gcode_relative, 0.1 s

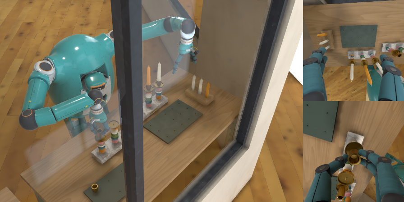R 372 -155 192, 0 0 -100, -91 -42 0, 21, tips 0 -19 146, 12 20 147, -12 18 146. L 445 367 394, 0 0 -100, 0 -100 0, 126, tips 0 75 145, 12 -74 147, -12 -74 147. Base. Camera 1395 -740 1432, -55 50 -67, 67 74 1

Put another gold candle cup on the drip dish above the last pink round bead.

T1 G91 G1 X0.0 Y-0.2 Z-1.3 A0.0 B0.0 C0.0 S6.4
